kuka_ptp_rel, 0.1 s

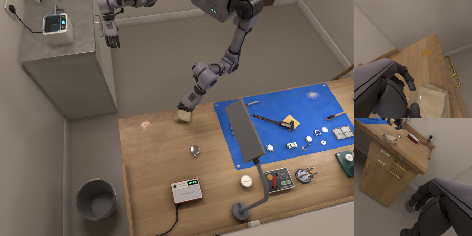R joints 12 40 113 69 -89 -35, 470 -340 142, 0 0 -100, 54 84 0, 44, tips 15 17 124, 23 76 125, 5 77 125, -13 76 121, -34 77 109. L joints 3 3 122 7 -87 -5, 467 265 94, 2 -1 -100, -99 13 -2, 13, tips 15 -26 109, 22 -63 109, 5 -45 64, -12 -42 58, -28 -40 52. Torso joints 520. Base. Camera 976 684 1178, -35 -33 -88, -72 69 2

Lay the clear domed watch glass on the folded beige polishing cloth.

R: GRIP(43.7)
L: GRIP(0.0)
SET_base({forward 0.0, left 0.0, turn_left -0.43})
